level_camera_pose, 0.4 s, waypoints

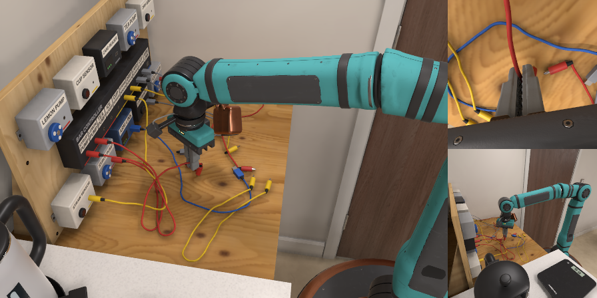R -79 665 733, -1 100 1, -68 -1 73, 3. Camera 738, -1 65 76, 100 1 0
R480666433499600501432499573003

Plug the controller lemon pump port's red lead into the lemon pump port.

R489666432499600501441499581000
